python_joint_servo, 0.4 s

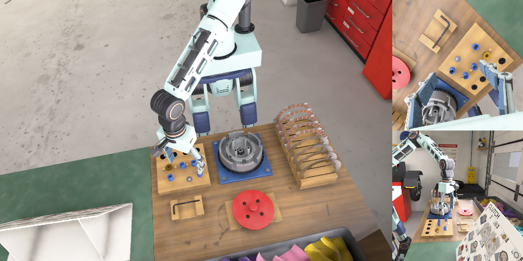R joints -10 48 -48 93 40 59 -17, 522 -208 128, 0 0 -100, -57 -82 0, 99. Torso joints 430. Base. Camera 1023 -134 903, -63 -2 -77, 13 98 -13
arm.servo_j([-0.170, 0.833, -0.846, 1.621, 0.705, 1.023, -0.297])
arm.gripper.move(0.099)
torso.move(0.430)
base.move(0.000, 0.000, 0.000)

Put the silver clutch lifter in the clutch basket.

arm.servo_j([-0.143, 0.907, -0.806, 1.626, 0.770, 0.959, -0.335])
arm.gripper.move(0.033)
